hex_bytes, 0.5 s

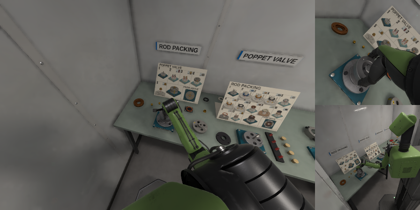R 55 611 456, 3 100 -3, -1 3 100, 87, tips 19 2 125, 21 103 125, 3 105 125, -14 100 122. Base. Head -26 49. Camera 723, 0 75 66, 100 0 0

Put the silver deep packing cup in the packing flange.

800805896800800800408800800800800800800800800800800800800800800800800800
